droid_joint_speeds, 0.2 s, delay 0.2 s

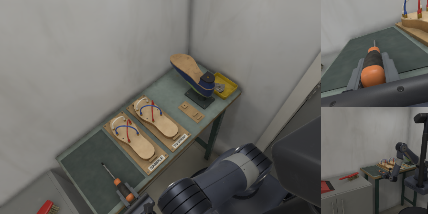R joints -80 57 104 -97 85 161, 344 359 16, 100 -3 -5, -3 -100 0, 29. Torso joints 427. Base. Camera 56 363 884, 43 -35 -83, -70 -71 -7

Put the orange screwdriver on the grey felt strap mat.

[0.00, -0.01, 0.00, 0.01, -0.02, -0.01, 0.58, 0.000, 0.000, 0.000, 0.00]
